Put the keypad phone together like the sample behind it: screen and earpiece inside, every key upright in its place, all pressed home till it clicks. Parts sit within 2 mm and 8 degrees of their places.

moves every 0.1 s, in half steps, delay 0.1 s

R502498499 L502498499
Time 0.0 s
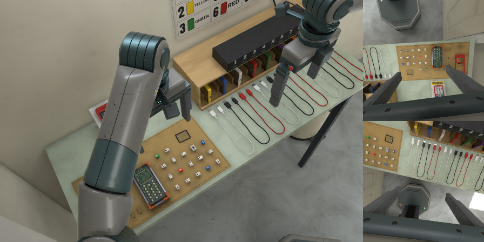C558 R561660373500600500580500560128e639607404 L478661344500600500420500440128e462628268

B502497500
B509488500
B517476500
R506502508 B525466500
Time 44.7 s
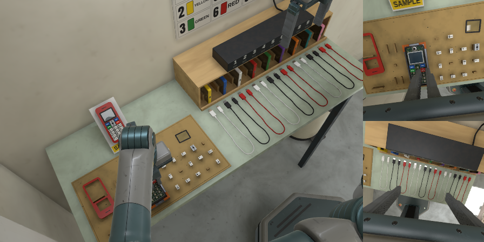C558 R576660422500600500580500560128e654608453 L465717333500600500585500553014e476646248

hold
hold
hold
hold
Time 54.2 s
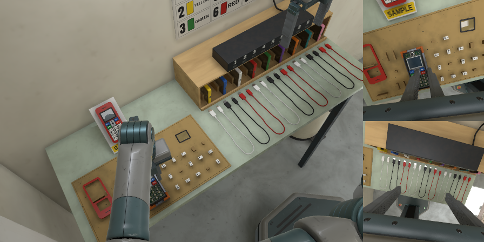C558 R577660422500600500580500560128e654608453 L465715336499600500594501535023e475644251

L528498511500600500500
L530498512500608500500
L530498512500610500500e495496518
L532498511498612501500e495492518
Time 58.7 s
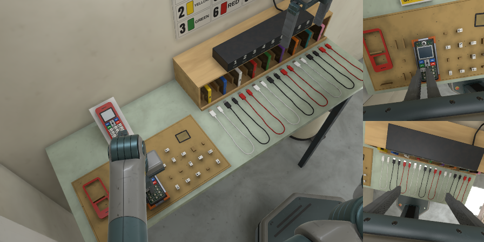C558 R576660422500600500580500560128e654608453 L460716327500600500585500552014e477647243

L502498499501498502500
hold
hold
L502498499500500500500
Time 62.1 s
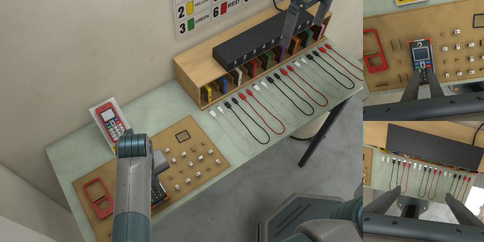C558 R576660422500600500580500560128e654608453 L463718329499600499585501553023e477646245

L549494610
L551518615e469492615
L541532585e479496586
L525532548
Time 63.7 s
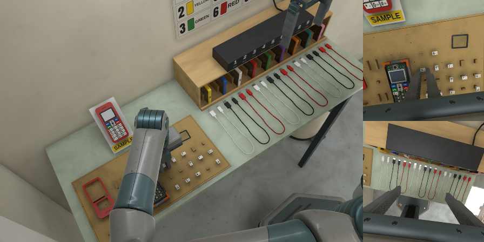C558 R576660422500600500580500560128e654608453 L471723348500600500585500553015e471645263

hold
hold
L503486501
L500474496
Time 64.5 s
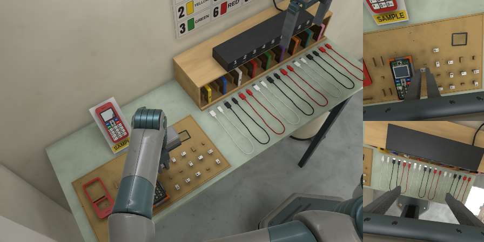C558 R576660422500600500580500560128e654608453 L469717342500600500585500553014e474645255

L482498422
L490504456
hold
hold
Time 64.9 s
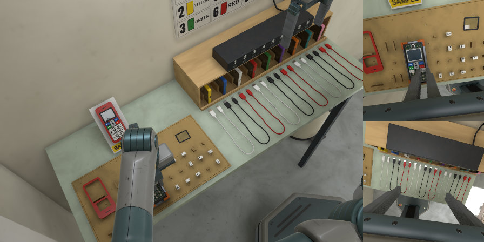C558 R576660422500600500580500560128e654608453 L466716331500600500585500553014e476646246

hold
hold
L504498498
hold
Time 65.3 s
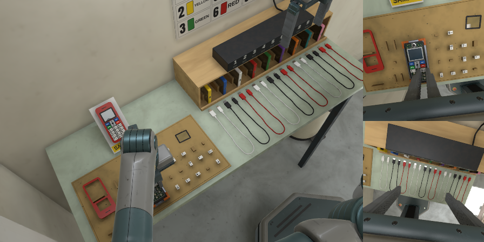C558 R576660422500600500580500560128e654608453 L466716331500600500585500553014e476646246

hold
L504502500
L506506499
L506510499
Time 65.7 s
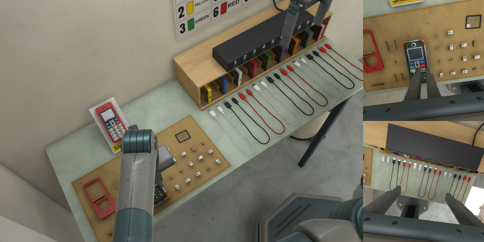C558 R576660422500600500580500560128e654608453 L466717331500600500585500553014e476646246

L505510497
L504508498
hold
hold
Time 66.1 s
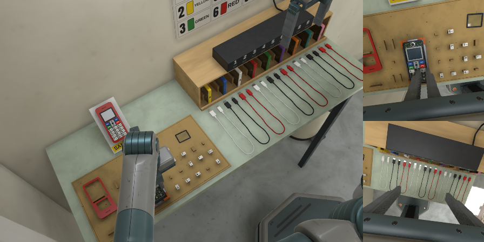C558 R576660422500600500580500560128e654608453 L467719330500600500585500553014e476647246

hold
L503498501500500500514
L503498501500500500509
hold
hold
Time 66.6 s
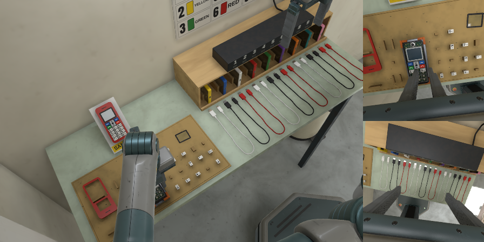C558 R576660422500600500580500560128e654608453 L467719330500600500585500553022e476647246

L502496499
L504490500
L505482502
L514482511
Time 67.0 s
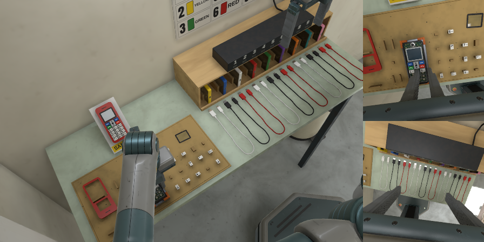C558 R576660422500600500580500560128e654608453 L467718331500600500585500553023e476647246

L521488516
L521500516
L516512510
L508516503
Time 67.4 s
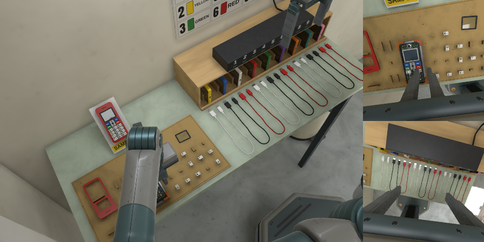C558 R576660422500600500580500560128e654608453 L469717333500600500585500553023e476646248

L504516498
hold
L502510499500500500500
L502500499e499492503
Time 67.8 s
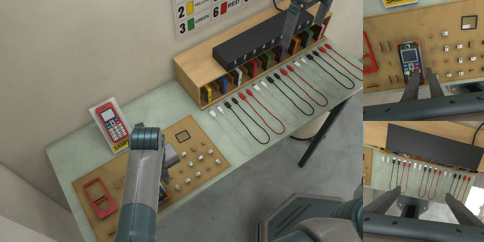C558 R577660422500600500580500560128e654608453 L469718333499600500585501553023e476647248

L508490498
L541484507
L579484515
L611498522
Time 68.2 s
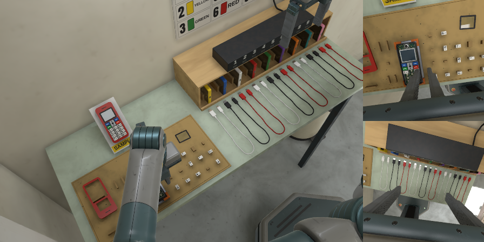C558 R576660422500600500580499560128e654608453 L474717334500600500585500553023e475645249

L620520524
L593532517
L555532509
L523522502
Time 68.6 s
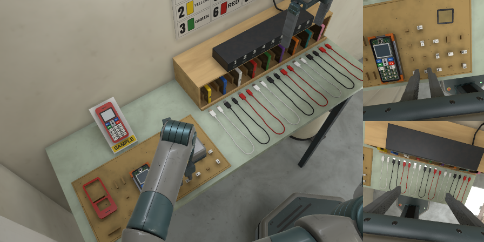C558 R577660422500600500580500560128e654608453 L489721337499600500585501553023e474646254

L511514499
hold
hold
hold
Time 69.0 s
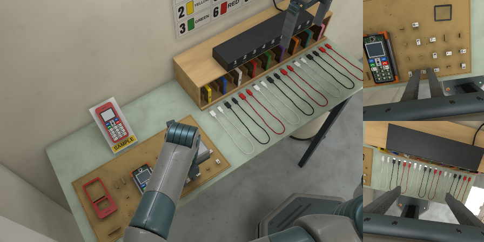C558 R576660422500600500580500560128e654608453 L490723337500600500585500553023e474647254

hold
hold
L502498499500500500496
hold
L502498499500500500496
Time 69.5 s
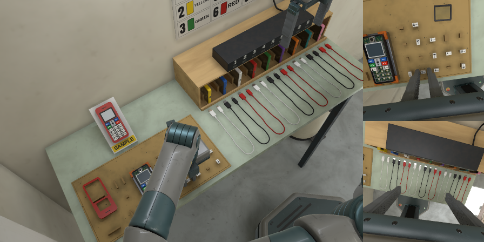C558 R576660422500600500580500560128e654608453 L490723337500600500585500553019e474647254

hold
L502498499500500500496
hold
L502492499
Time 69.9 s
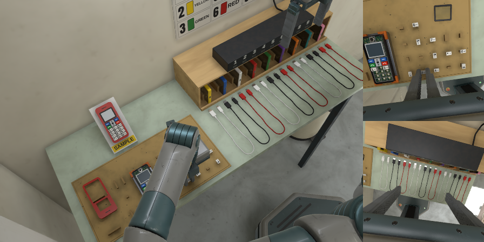C558 R576660422500600500580500560128e654608453 L490723337500600500585500553013e474647254

L504480498
L487466495
L459452489
L421454479
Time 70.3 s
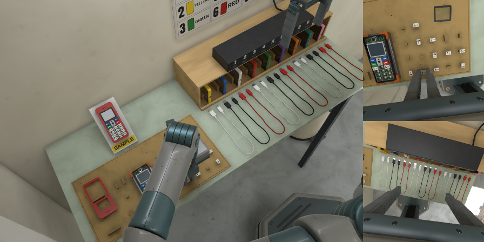C558 R576660422500600500580500560128e654608453 L489720337500600500585500553014e474646252

L385468469e513492463
L372486465
L377498466
L405502473
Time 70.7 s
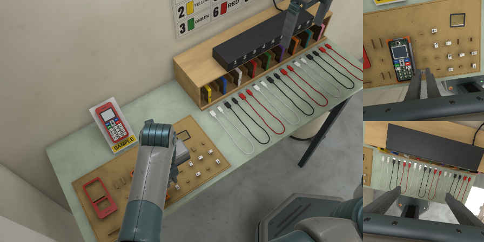C558 R576660422500600500580500560128e654608453 L472715332501600500585499553014e476645247

L443504483
hold
hold
hold
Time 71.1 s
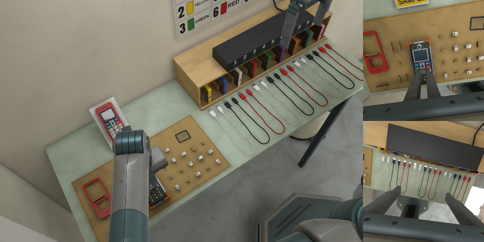C558 R576660422500600500580500560128e654608453 L462716330500600500585500553014e476646246

hold
L504502500
L506504499
L506506499
L506506499
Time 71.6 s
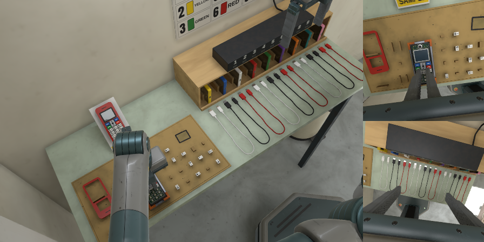C558 R576660422500600500580500560128e654608453 L462717330500600500585500553014e476646246

L504504500
hold
hold
hold
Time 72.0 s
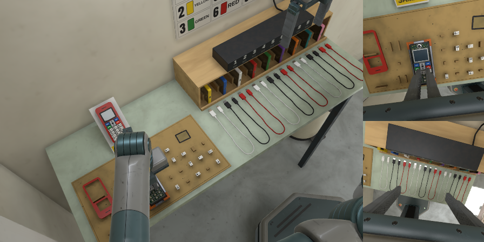C558 R576660422500600500580500560128e654608453 L462718330500600500585500553014e476646246

L503498501500500500515
L503498501500500500509
hold
hold
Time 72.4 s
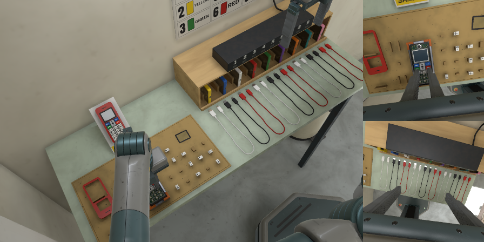C558 R576660422500600500580500560128e654608453 L462718330500600500585500553023e476646246

L504496498
L504492500
L507488501
L515488508
L523492515
L522502514
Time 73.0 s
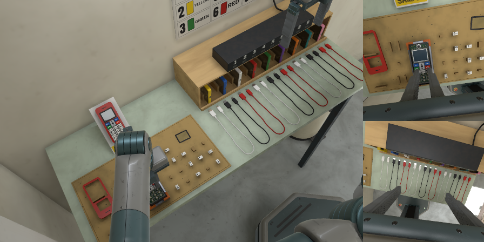C558 R576660422500600500580500560128e654608453 L463717330500600500585500553023e476646246

L515510508
L508516503
L504516500
hold
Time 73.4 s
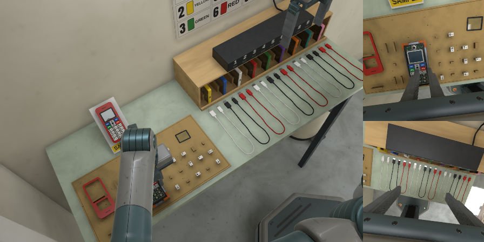C558 R577660422500600500580500560128e654608453 L465718332500600500585500553023e476646247

hold
L504500500
L507490501
L527482505
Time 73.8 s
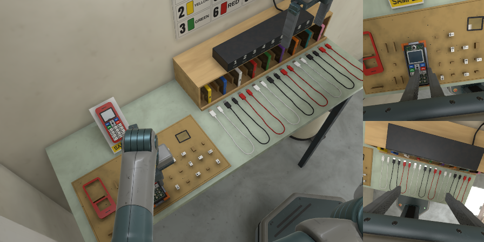C558 R577660422500600500580500560128e654608453 L465718332499600500585501553023e476646248

L553476512
L586476521
L613482527e490486534
L631494532e486484549
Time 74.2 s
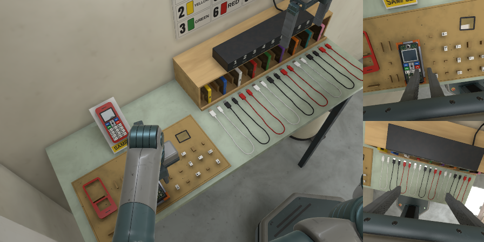C558 R576660422500600500580500560128e654608453 L473715334500600500585500553023e475645250

L635504535500500500500
L620518531
L596532524
L563536516
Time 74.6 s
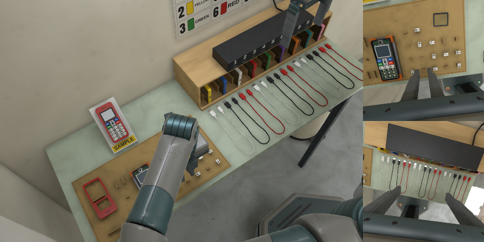C558 R576660422500600500580500560128e654608453 L493716339499600500585501553023e473644258

L535534508
L515524504
L507516501
hold
